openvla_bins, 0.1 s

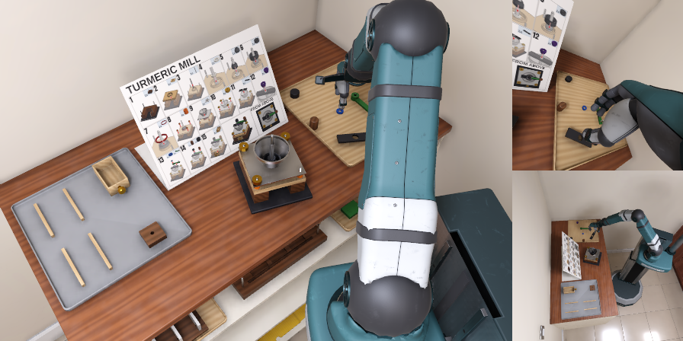R 218 -186 1198, 1 62 79, 9 -79 61, 35, tips 15 22 124, 24 72 125, 6 72 125. Base. Camera 1029, -1 -62 -78

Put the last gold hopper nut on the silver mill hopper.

128 128 128 128 128 128 93 128 128 128 128 128 128 128 128 128 128 128 118
